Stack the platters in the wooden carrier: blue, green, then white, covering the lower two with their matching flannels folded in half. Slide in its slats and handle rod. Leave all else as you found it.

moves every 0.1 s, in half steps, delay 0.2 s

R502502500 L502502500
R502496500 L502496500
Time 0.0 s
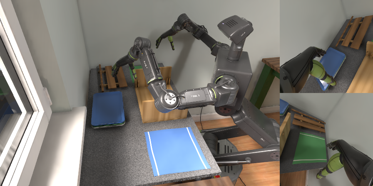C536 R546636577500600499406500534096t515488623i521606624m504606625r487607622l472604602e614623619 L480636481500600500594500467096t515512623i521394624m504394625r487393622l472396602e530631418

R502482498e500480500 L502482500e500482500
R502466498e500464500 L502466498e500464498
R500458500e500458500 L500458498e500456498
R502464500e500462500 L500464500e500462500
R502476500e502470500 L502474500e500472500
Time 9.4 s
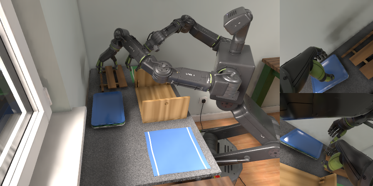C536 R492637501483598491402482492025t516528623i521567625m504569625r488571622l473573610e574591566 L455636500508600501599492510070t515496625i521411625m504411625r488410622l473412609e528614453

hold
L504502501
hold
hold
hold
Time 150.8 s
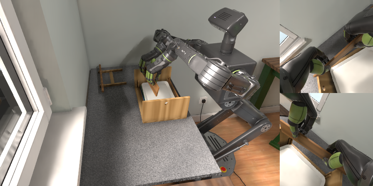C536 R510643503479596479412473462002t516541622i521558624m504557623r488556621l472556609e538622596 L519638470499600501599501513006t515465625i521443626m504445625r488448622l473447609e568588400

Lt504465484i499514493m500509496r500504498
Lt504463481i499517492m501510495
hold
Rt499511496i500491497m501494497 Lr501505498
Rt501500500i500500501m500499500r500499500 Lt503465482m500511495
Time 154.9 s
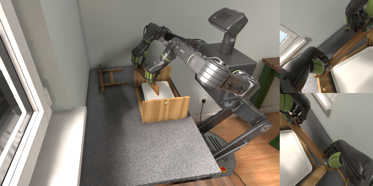C536 R502638514500600500421500439003t517542623i521563624m503557627r487558622l472560609e539617597 L518638470500600500599500515001t517461624i521443625m506446625r488449621l473447609e568588401

Rt502526487i500490497m502481491
R500496492500502500500 L497498493500502500500
R495488478500504500500 L490490479500506500500t494468484
R492490472500506500500 L488492473500508500500
R494502474 L489504475500506500500
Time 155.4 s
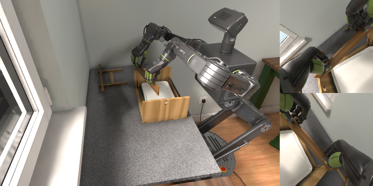C536 R501637513500600500420500439001t517543623i521562623m500555627r487556621l472559609e538617595 L517637469500600500599500513001t517461624i521443625m506446625r488450621l473447609e569588400

R495516485500506500500 L491520486500506500500
R499530494500508500500t501526487i500492497m505482490 L491532494500508500500
R500534498500510502500 L484534496500512502500
R500532500500516502500 L476530497500516502500e496518489
R502528498500520500500t499526487 L470526495500520500500
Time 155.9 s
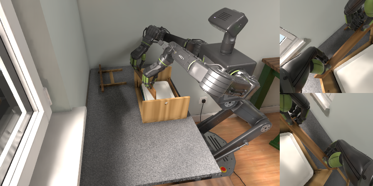C536 R499641509500600500417500445001t517542623i521562623m503556627r487556621l472559609e536618593 L513642464500600500600500506002t517461624i521442625m506446625r488450621l473447609e569593395

R502524498500520500500 L468526495502522500500
R500526498500518500500 L472528496502518502500
R500532498500512500500 L482532498500512502500
R502536498500506500500 L492536500500506500500
R502536498 L498536502
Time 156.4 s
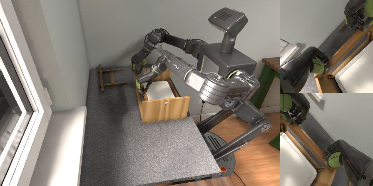C536 R499650509500600500409500459001t517542623i521562623m504556627r487556622l472559609e535620592 L506651463500600500599500490002t517461624i521443625m506446625r488450621l473447609e567599393

R502528498t498525487m501481488 L502528502t494469483r501503499
R502514498
hold
hold
R500506498500498492500 L502506500502500492500
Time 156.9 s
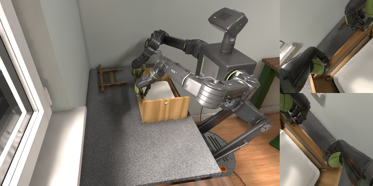C536 R499655509500600500408500460001t517542623i521561623m504556626r487556622l472559609e535622593 L505655463500600500599500490002t516461624i521443625m506446625r488450622l473447609e566602392

R497512497502498484500 L502512500503500486500
R497514497501498488500 L500514502503498488500
R497512497501500494500e497496495 L500512502501500494500
R496508499t497524488m501480489 L498508502
R492504498 L492506498
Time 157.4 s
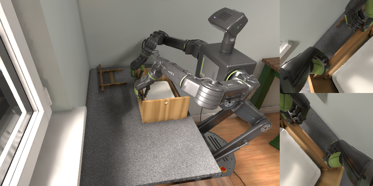C536 R498657509508600501409508459001t517542623i521561623m504556626r487556622l472559609e534623592 L505658463509600502599492490002t516461624i521442625m506446625r488450622l473447609e565604393

R490504498 L490504500500500502500
R490502498499500504500 L492502500499500504500t494469484i499519491m499512493
R500502500497500512500 L502502500498500510500e505492497
R510504500498500516500 L512504501498500516500e510490492
R518506502498500518500t497524488m502480487 L518504502497500520500
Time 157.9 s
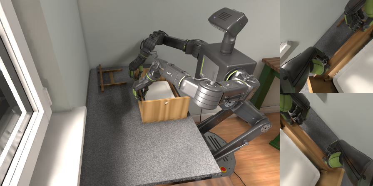C536 R497658509505600501409505459001t517542623i521562623m504556627r487556622l472559609e534623592 L503659463505600501599495491002t516461624i526442626m504446625r488449622l473447609e564604394

R520508503498500518500 L520506503498502518500
R514506503497500512500 L516504504
L508502500499502504500
Lt495469485i493521490
L502502498
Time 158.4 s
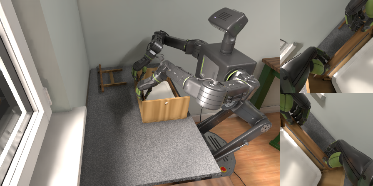C536 R500659509493600499409493458001t516542623i521561623m502555626r487556622l472559609e537624595 L506659463493600499599507491002t516461624i527442626m504447624r488450622l473447609e566603392

R502502500 L502504498
R502518500t496524488m503479487 L502520498
R502534500 L502534498
R502540500 L502540498
R504538501 L505538497
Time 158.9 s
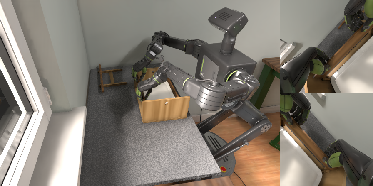C536 R500662509493600499409493458001t516542623i521561623m503556626r487556622l472559609e537626595 L506663463493600499599507490002t515461624i524442625m504446624r488450622l473447609e565606392

R502532500 L505532497t497469485i496522490
R502526498 L503528497
R502524498 L503526497
R502522498 L503524497i503519492r500504498
R502514498t495523489i500493498 L503516497e500498500
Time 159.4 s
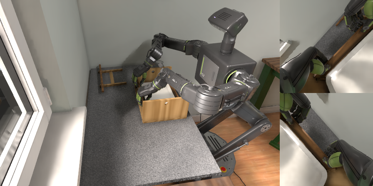C536 R500671509493600499409493458001t516542623i521561623m504556626r487556622l472559609e537630596 L507671464493600499599507490001t515461624i516443625m504446624r488449622l473447609e564610391

Le500496502
Li495522490
hold
Rt496518492i500495498m501485491 Lt498476490i495518492m501509496r501502499
R502498498t498506497i500498499m501494497 L504500499t499492497i500506498m500503498r500501500
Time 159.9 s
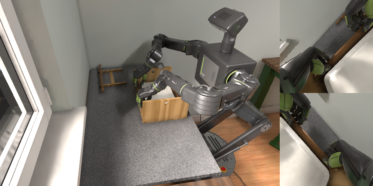C536 R500672509493600499409493459002t516542623i521561623m504555626r487556622l472559609e537631596 L506672463493600499599507490002t516461624i523442626m504446624r488450621l473447609e564610392

R502494500t500499500i500501500m501501500r500501500l500501500 L504494499t501501500i502499500m500499500r500499500l500499500
R502482500t500497500i500503500m502503500r500504500l500504500 L504482499t500503500i502497500m500497500r500497500l500496500
R502468500t500495500i500505500m500505499r500506500l500506500 L504468499t500505500i502496500m500496500r500497499l500494500
R500454500t499490500i500508501m501510499r500508500l500507500e496474499 L504452501t499510500i500493499m500491500r500487500l500488500
R489446502t499491501i500506502m501507499e497470497 L506442501t499507500i497494499m500492500r500489500l499491500e506484501
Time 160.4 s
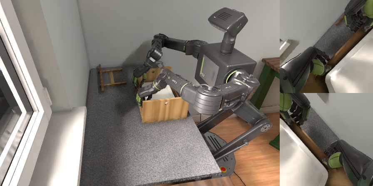C536 R500667509493600499409493459011t516537623i521566623m503560626r487561621l472564609e537629596 L507667463493600499599507490011t516466625i526437626m504442625r488446621l473442609e565608391

R461458508500502502500i500501502m500503500e497480495 L518444504500498500500i496499500r500491500l500493500e512466501
R433476513500504502500i500495501 L530452505500498498500i496502500m500499500l500497500e516456502
R416488526500504502500i500494500m500499500 L536454504500498498500e517464498
R408496536497504503500 L543458500501498496500e520472492
R411504547497504505500 L545462494
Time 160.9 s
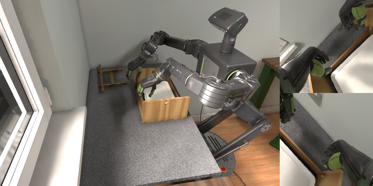C536 R484659514492600499408492461021t515529624i521565625m504565626r487565622l472567609e536624594 L513653464494600499599506492021t515471625i521435625m504435625r488435621l473433609e568600391

R415510558499504506500 L546464488500498498500
R419514566499504506500 L547466482500496498500
R424516571499504504500 L546468480
R432516575499506504500 L544472477499498496500
R435518577499506506500 L543474473499498496500
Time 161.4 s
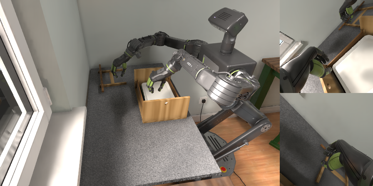C536 R463661529489599497407489464021t515529624i521565625m504565625r487565622l472567609e538627597 L525643461495600500600505494021t515471625i521435625m504436625r488435621l473433609e576594386

R434520581499504506500e506506508 L543474473501498496500
R439522580499504504500e502502502 L544476471
R441522581499504504500 L544476471500498498500
R441522581499504506500 L544476471
R441520577499504506500 L541476474498498498500
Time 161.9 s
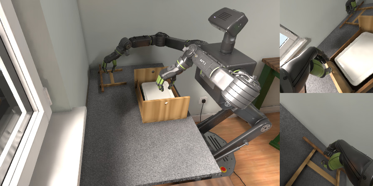C536 R443667553486599497406485468021t515529624i521565625m504565625r487565622l472567609e539629598 L538635453498600500600502496021t515471625i521435625m504436625r488435621l473433609e587592379

R447518572499504504500 L538478476499498496500
R458516556 L531484482501498496500e532494487
R471510538500502502500 L520490486
R486506517 L510496492
L505500497
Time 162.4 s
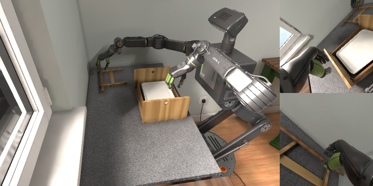C536 R431671568484599496406483471021t515529624i521565625m504565625r487565622l472567609e535632592 L545630448500600500600500498021t515471625i521435625m504436625r488435621l473433609e596591375

hold
R502500500
hold
hold
R492516498t500495500i500505500m500505500r500505500l500505500
R482530496
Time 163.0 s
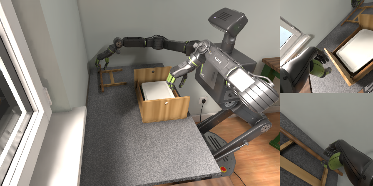C536 R430672568483598496406483471021t515529624i521565625m504565625r487565622l472567609e534632592 L546630447500600500600500498021t515471625i521435625m504436625r488435621l473433609e596591375

R484534496
R490528498t500498500
R496526499l500501500
R498522498500502502500
R500522500
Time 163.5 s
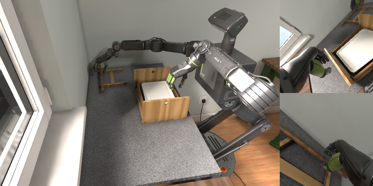C536 R427679568483599496406483471031t515524624i521570625m504570626r487570622l473572609e532636587 L546630447500600500600500498021t515471625i521435625m504436625r488435621l473433609e596591375

R500524500
R500524498
R500522498
hold
R502508500
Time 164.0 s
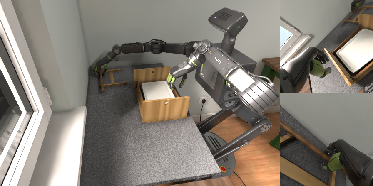C536 R427685568483598496406482472031t515524624i521570625m504570626r487570622l473573609e532638586 L546630447500600500600500498021t515471625i521435625m504436625r488435621l473433609e596591375

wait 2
R500492500
R500480500e501480504
R500482498e503482505
R502492500e502494502
R502500500e500502500
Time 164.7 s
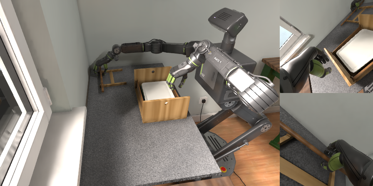C536 R427682568483598496406482471031t515524624i521570625m504570626r487570622l473573609e531636587 L546630447500600500600500498021t515471625i521435625m504436625r488435621l473433609e596591375

hold
hold
Rt500506500i500494500m500494500r500494500l500494500
Rt500512500i500488500m500488500r500488500l500488500
Rt500507500i500493500m500494500r500494500l500493500
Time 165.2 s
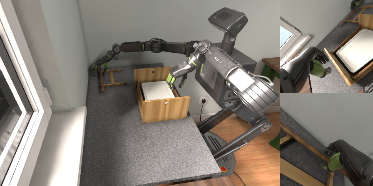C536 R427682568483598496406482471028t515525624i521568625m504569626r487569622l472571609e532636587 L546630447500600500600500498021t515471625i521435625m504436625r488435621l473433609e596591375

Rt501509498i500495499m500497499r500494500l500494500
Rt502519492i500492496m500497497
Rt504530486i499484493m500493496
Rt504530486i499482493m500492497r501494498
R502498500i499481492m501491496r501493497l500498500
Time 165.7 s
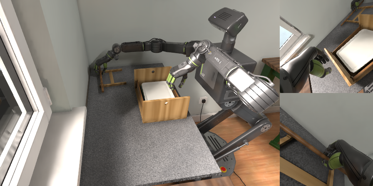C536 R427682568483598496406482471010t515536623i521562625m504561624r487560622l472561609e532636587 L546630447500600500600500498021t515471625i521435625m504436625r488435621l473433609e596591375

Ri500480492m501490496
Rt503529486
R500498498m500492497r500496499
R500490498
R502482500
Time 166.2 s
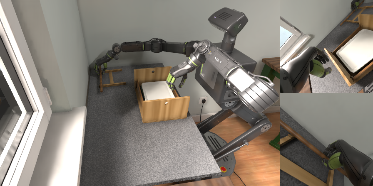C536 R427682568483598496406482471010t517536623i523561625m505560624r488558621l472559609e532636587 L546630448500600500600500498021t515471625i521435625m504436625r488435621l473433609e596591375

R502474500
R502468500
R502466498
R502470498
R500480498
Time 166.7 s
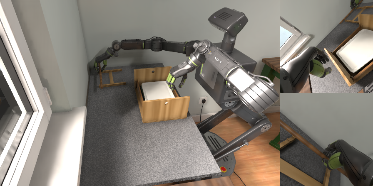C536 R427674568483598496406482472010t517536623i523561625m504560624r487558621l472559609e532633587 L546630447500600500600500498021t515471625i521435625m504436625r488435621l473433609e596591375

Rt501529486r501495498
hold
hold
R514484493
R528468486
R537454484
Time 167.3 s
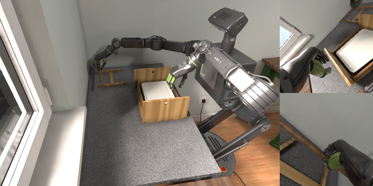C536 R428671567483598496406482471010t517536623i523561625m504560624r488557621l472559609e532632589 L545630447500600500600500498021t515471625i521435625m504436625r488435621l473433609e596591375

R542448479
R545448473500500498500
R548452468
R559456456503502497500
R570458446505502495500t500529486i497481492e516474518
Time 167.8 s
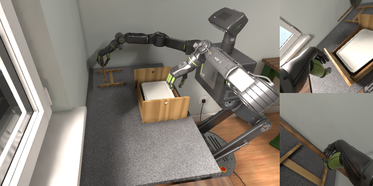C536 R439657561483598496406483472010t517536623i523561625m504560624r488557621l472559609e538627597 L546630448500600500600500498021t515471625i521435625m504436625r488435621l473433609e596591375

R573458439505502495500e513474513
R576458437503504495500e507476506
R576460435504504493500
R576462437506504493500
R577466440506502493500
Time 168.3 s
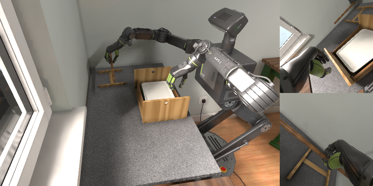C536 R459645545487599501404488474010t516536623i522561625m504560624r488557621l472559609e542621601 L546630447500600500600500498021t515471625i521435625m504436625r488435621l473433609e596592375

R582472445504502493500
R584480454504502493500
R585486460506500491500
R590494465506500491500
R593500468504500491500e501480496
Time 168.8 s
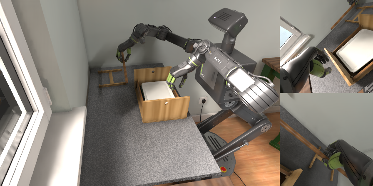C536 R482638532492599507403494476010t516536623i522561625m504560624r488557621l472559609e541616599 L546630447500600500600500498021t515471625i521435625m504436625r488435621l473433609e596592375

R595502470504500491500
R595502470504500491500
R595502470505500489500t499529487m500492496
R593502470505500489500
R587504471506500491500
